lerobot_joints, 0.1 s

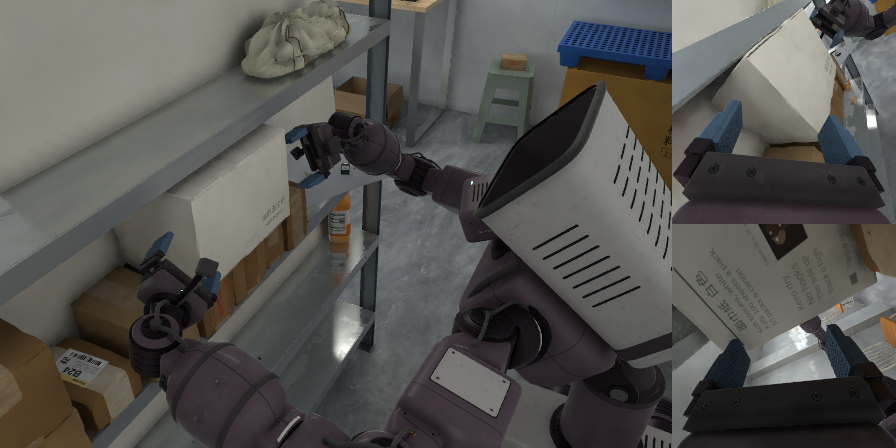R joints 119 51 -28 105 -85 45 -75, 750 49 1140, 16 99 -6, -36 0 -93, 94. L joints 140 119 -79 92 9 60 -130, 731 436 1149, 41 -91 5, -56 -29 -78, 94. Torso joints 5. Camera 171 996 1750, 38 -73 -57, -89 -46 0
{"right_j1.pos": 119.1, "right_j2.pos": 50.6, "right_j3.pos": -28.3, "right_j4.pos": 105.4, "right_j5.pos": -85.2, "right_j6.pos": 45.1, "right_j7.pos": -74.5, "right_grip.pos": 100, "left_j1.pos": 139.7, "left_j2.pos": 118.9, "left_j3.pos": -78.6, "left_j4.pos": 92.5, "left_j5.pos": 8.6, "left_j6.pos": 59.5, "left_j7.pos": -130.1, "left_grip.pos": 100, "t1.pos": 4.8}

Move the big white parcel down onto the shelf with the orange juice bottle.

{"right_j1.pos": 119.1, "right_j2.pos": 49.9, "right_j3.pos": -28.0, "right_j4.pos": 103.6, "right_j5.pos": -83.9, "right_j6.pos": 45.8, "right_j7.pos": -76.9, "right_grip.pos": 100, "left_j1.pos": 139.9, "left_j2.pos": 114.7, "left_j3.pos": -78.4, "left_j4.pos": 87.8, "left_j5.pos": 7.1, "left_j6.pos": 66.6, "left_j7.pos": -135.8, "left_grip.pos": 100, "t1.pos": 4.8}
